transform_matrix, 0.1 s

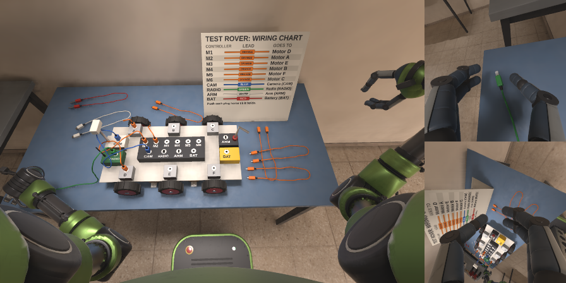R 529 -503 1167, 39 23 -89, -80 -40 -45, 24, tips 0 -22 145, 12 20 147, -12 20 146. L 344 727 874, -17 74 -65, 95 -6 -32, 50, tips 0 34 146, 12 -33 147, -12 -33 147. Base. Head -1 60. Camera 100 -2 1647, 50 -1 -87, -3 -100 0
right matrix: 0.458 -0.799 0.389 0.529 -0.888 -0.395 0.234 -0.503 -0.034 -0.453 -0.891 1.167; gripper: 0.024; thumb: 0.000 -0.022 0.145; index: 0.012 0.020 0.147; middle: -0.012 0.020 0.146
left matrix: 0.273 0.947 -0.169 0.344 0.665 -0.059 0.745 0.727 0.695 -0.316 -0.646 0.874; gripper: 0.050; thumb: 0.000 0.034 0.146; index: 0.012 -0.033 0.147; middle: -0.012 -0.033 0.147
base: 0.000 0.000 0.000
head: -0.026 1.047

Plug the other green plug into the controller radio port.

right matrix: 0.458 -0.800 0.388 0.529 -0.888 -0.395 0.235 -0.503 -0.035 -0.453 -0.891 1.167; thumb: 0.000 -0.021 0.145
left matrix: 0.268 0.947 -0.176 0.344 0.667 -0.050 0.743 0.728 0.695 -0.317 -0.645 0.857; gripper: 0.027; thumb: 0.000 0.022 0.146; index: 0.012 -0.020 0.147; middle: -0.012 -0.021 0.147
